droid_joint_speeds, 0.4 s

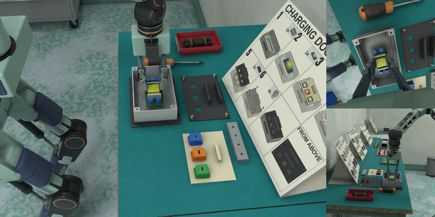R joints 53 55 65 117 -65 55 -42, 464 -28 59, 2 -1 -100, 100 1 2, 33. Torso joints 356. Base. Camera 435 -707 687, 6 67 -74, 100 -8 0

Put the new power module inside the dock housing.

[0.05, 0.01, -0.04, 0.13, -0.21, -0.18, 0.15, 1.00, -0.002, 0.000, 0.000, 0.000]
